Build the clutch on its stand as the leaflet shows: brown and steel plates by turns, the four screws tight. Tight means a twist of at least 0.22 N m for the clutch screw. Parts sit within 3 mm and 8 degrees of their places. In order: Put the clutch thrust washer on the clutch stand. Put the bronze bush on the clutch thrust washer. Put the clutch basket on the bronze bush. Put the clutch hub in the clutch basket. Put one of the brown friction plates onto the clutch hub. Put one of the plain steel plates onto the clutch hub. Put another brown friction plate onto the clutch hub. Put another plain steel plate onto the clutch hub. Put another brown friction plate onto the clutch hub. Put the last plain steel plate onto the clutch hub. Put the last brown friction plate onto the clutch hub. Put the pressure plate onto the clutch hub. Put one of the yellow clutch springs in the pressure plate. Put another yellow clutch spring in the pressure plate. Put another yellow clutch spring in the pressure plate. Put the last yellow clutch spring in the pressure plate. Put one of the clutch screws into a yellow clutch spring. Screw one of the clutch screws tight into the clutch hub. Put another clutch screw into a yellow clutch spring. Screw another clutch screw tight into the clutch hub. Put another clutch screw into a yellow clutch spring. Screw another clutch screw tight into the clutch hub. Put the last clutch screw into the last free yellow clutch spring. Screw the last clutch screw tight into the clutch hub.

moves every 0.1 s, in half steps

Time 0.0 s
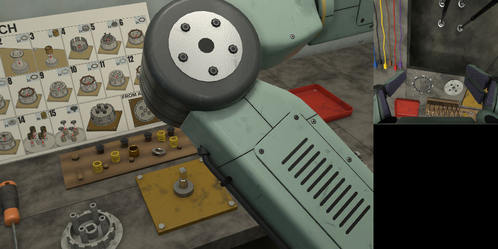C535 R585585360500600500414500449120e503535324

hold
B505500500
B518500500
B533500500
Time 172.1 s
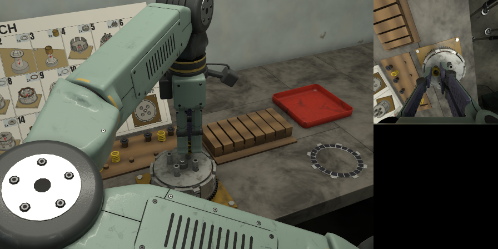C535 R500604389500600500510500401017e470559306

hold
hold
R500502500
R500506500
R500510500
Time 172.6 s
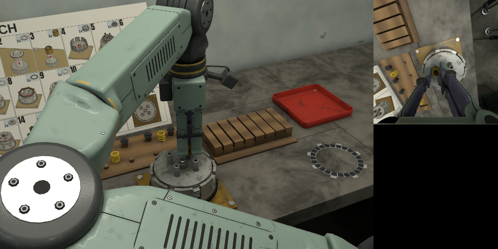C535 R500605389500600500510500401017e469560306

R500510500
R500510500
hold
hold
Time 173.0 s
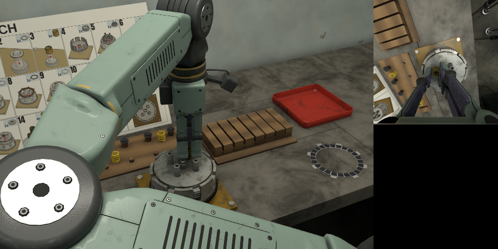C535 R500607389500600500510500401017e469560305

R500502500500500500507
hold
hold
hold
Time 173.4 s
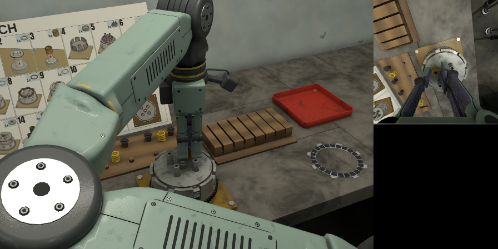C535 R500606389500600500510500401024e469560306

hold
hold
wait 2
R499494504501500498504
R497486509501498498500
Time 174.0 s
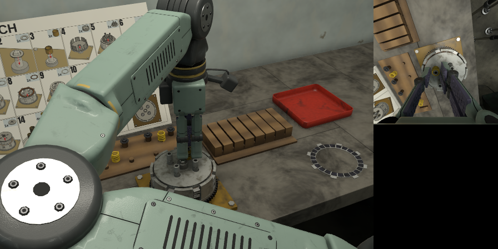C535 R500606389500600500510500400024e469560306

R490480524500494500500
R484480541500488500500
R476490557500484500500
R470502570500482500500
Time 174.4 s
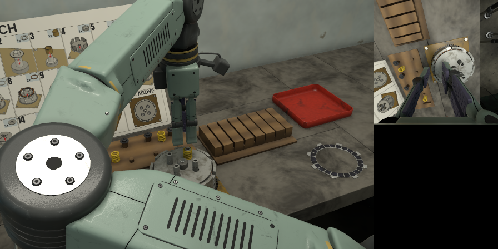C535 R497603398501600500518500402028e471558313

R468512576500480500500
R466518575499482502500
R467526573501484503500
R468534569502486501500
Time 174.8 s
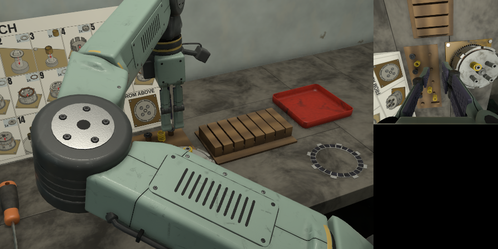C535 R490606414501600499531499405028e474560326

R471542562502490501500
R476546553501494503500
R483542537501496503500
R490536522502496501500
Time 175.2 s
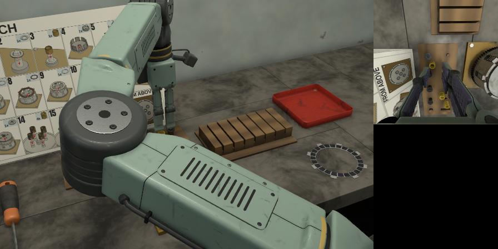C535 R485615425501600498536498407028e476565336

R496526511
R498518506
R499508502
hold
